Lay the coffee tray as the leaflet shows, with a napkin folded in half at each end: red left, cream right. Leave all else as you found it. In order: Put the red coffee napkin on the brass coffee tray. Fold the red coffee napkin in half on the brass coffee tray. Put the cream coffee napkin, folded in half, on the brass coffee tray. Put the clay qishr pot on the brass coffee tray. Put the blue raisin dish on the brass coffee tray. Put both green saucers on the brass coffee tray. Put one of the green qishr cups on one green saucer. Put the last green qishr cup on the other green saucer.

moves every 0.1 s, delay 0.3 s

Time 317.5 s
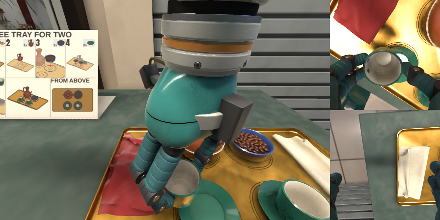C530 R606521274500600500400500501126t500426646i512573647m488573647e636441209 L507540278497600506582499557045t500531645i512469646m488469646e436471289 E500530

L510509498
L506507498
L504504499
L502502500
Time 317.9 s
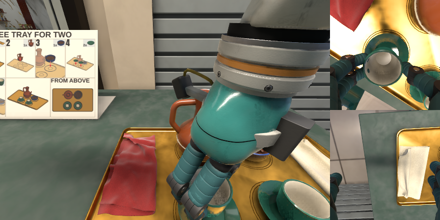C530 R606521274500600500400500501126t500426646i512573647m488573647e636441209 L516543277497600506582499557045t500531645i512469646m488469646e445474289 E500530

hold
hold
hold
L499501500
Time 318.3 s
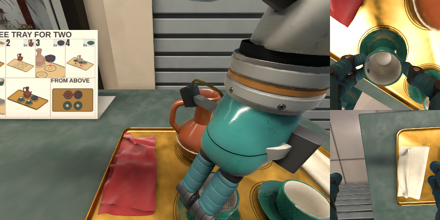C530 R606521274500600500400500501126t500426646i512573647m488573647e636441209 L518545277497600506582499557045t500531645i512469646m488469646e447475288 E500530

L499503501
L500506501
L500507501
L500507501
L499507501
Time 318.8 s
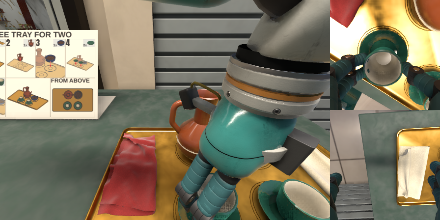C530 R606521274500600500400500501126t500426646i512573647m488573647e636441209 L518546277497600506582499557045t500531645i512469646m488469646e447476288 E500530

L499506500
L500504500
L500503500
hold
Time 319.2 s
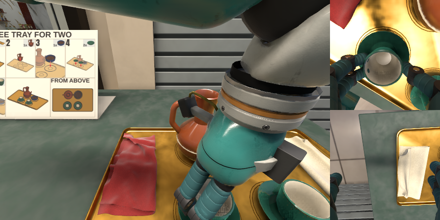C530 R606521274500600500400500501126t500426646i512573647m488573647e636441209 L517550277497600506582499557045t500531645i512469646m488469646e447478288 E500530

hold
Lt500489498i500509499m500509499
Lt500491499i500507499m500508499
Lt500494499i500505499m500506499
Lt500497500i500502500m500502500
Lt500500499i500499500m500499500
Lt500502499i500498500m500498500
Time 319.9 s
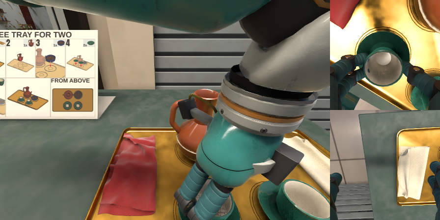C530 R606521274500600500400500501126t500426646i512573647m488573647e636441210 L518550277497600506582499557045t500531645i512469646m488469646e447478288 E500530

Lt500503500i500497500m500496500
L500501500t500504500i500496500m500495500
Lt500507500i500494500m500494500
Lt500506500
Lm500497500
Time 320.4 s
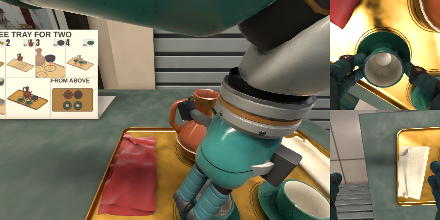C530 R606521274500600500400500501126t500426646i512573647m488573647e636441209 L517550277497600506582499557050t500534645i512467646m488467646e447479288 E500530

Li500498501
Lt500504501i500496501m500496501
Lt500505501i500495501m500494501
Li500496500
Lm500497500
hold
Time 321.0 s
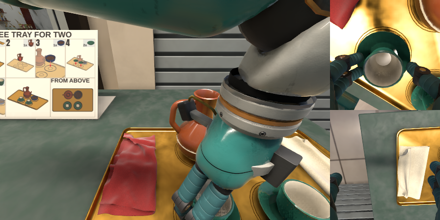C530 R606521274500600500400500501126t500426646i512573647m488573647e636441209 L518551277497600506582499557063t500541645i512460647m488461646e447479288 E500530

hold
L500497500i500499500
L500492501t500502500i500498500m500498500
L500487501
L499482500t500504500i500496500m500496500
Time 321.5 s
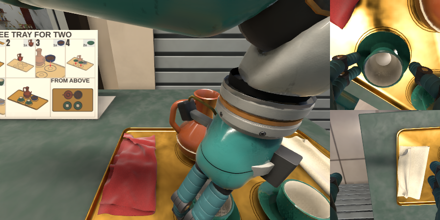C530 R606521274500600500400500501126t500426646i512573647m488573647e636441209 L518550277497600506582499557071t500545646i512457647m488456647e447479288 E500530

L495478499
L490476499499500500500t500504500i500496500m500496500e489482502
L483476500498500499500t500505500i500495500m500495500
L475476501497500499500
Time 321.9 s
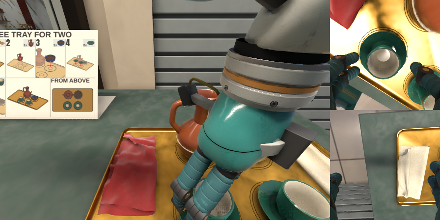C530 R606521274500600500400500501126t500426646i512573647m488573647e636441209 L517544277498600506582499557076t500547646i512454647m488454647e446475288 E500530

L467479500497499499500t500508500i500492500m500492500
L462480501497497499500t500503500i500497500m500497500
L460482502497494499500t500509500i500491500m500492500
L460483504498491500500t500502499i500497499m500498499
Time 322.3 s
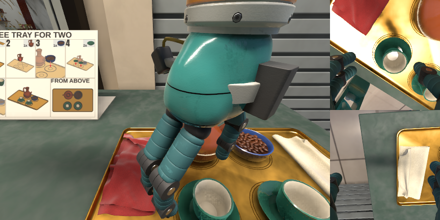C530 R606521274500600500400500501126t500426646i512573647m488573647e636441209 L508533277499600503582499558086t500552646i512449647m488449647e438468289 E500530

L459484506499487501500t500509499i500491499m500491499
L459485506499485500500t500502500i500498500m500497500
L459486505499484500500t500509500i500491500m500491500
L459486504500484501500t500501500i500499500m500499500
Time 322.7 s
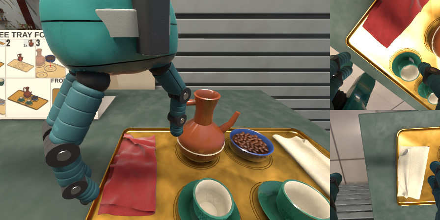C530 R606521274500600500400500501126t500426646i512573647m488573647e636441209 L490525278500600500575500566099t500559646i512442647m488443647e418464286 E500530

L459486505500484501500t500509500i500491500m500492500
L460485506500485500500t500502500i500498500m500498500
L463487505500486500500t500508500i500492500m500491500
L468490504500488501500t500502500i500498500m500498500e475488476
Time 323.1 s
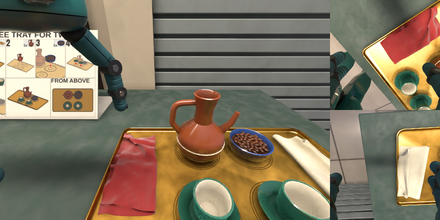C530 R606521274500600500400500501126t500426646i512573647m488573647e636441209 L472519281500600500556500583112t500565646i512436647m488436647e399459278 E500530

L477493503499492501500t500506500i500495500m500495500e483490483
L486495501500495500500i500497500
L493499500500497500500
Lm500499500
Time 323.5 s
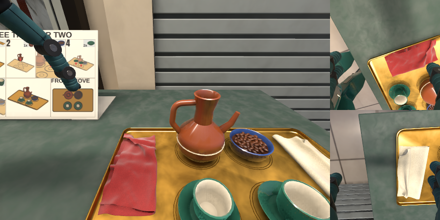C530 R606521274500600500400500501126t500426646i512573647m488573647e636441209 L457513283500600500539500592126t500572646i512429647m488429647e385454266 E500530

hold
hold
hold
hold
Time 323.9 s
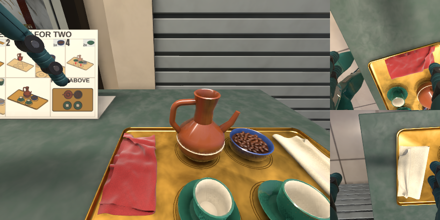C530 R606521274500600500400500501126t500426646i512573647m488573647e636441209 L454512283500600500535500593126t500575646i512426646m488426647e382452263 E500530

hold
hold
hold
hold
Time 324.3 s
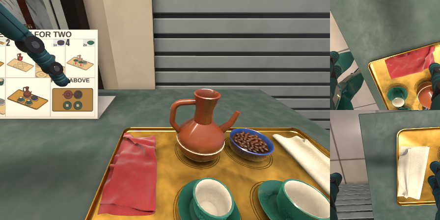C530 R606521274500600500400500501126t500426646i512573647m488573647e636441209 L454512283500600500536500593126t500575646i512426647m488426647e382452263 E500530

hold
hold
hold
hold
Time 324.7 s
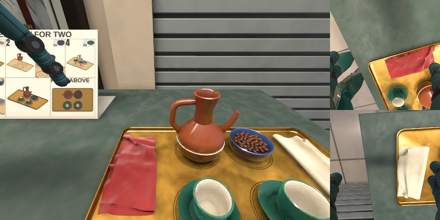C530 R606521274500600500400500501126t500426646i512573647m488573647e636441209 L454512283500600500536500593126t500575646i512426647m488426647e382452263 E500530

done
